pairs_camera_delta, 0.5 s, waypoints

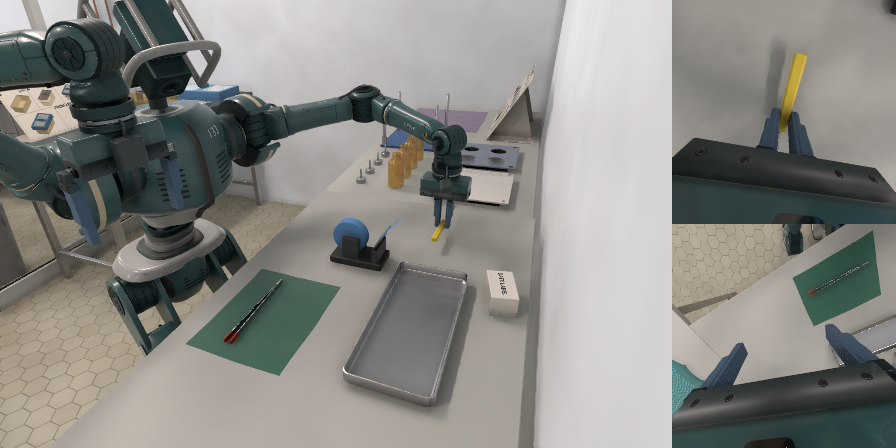R -267 -11 581, 5 88 48, 63 -40 67, 110. L 264 -5 1070, 5 88 47, -89 -18 42, 14. Base. Camera 1440, -5 -88 -48

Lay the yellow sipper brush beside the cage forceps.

R: position x=+0 y=+0 z=+0 | L: position x=-182 y=-43 z=+51 rotation rx=+0.2 ry=-0.9 rz=-0.4 grip=-6
